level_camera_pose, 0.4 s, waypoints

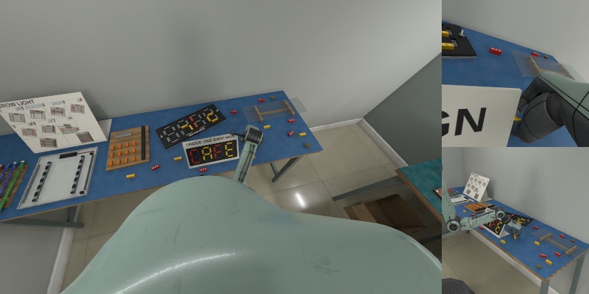R 151 776 520, -12 99 6, 39 -1 92, 1, tips 19 42 149, 22 71 150, 8 53 83, -13 49 74. Base. Camera 799, 0 86 51, 100 0 0
R538694380488599506539499592001t500500500i500500500m500500500r500500500 B500500500

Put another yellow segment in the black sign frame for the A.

R538693380488599506539499592000t501506499i501494499m500500498r500501498
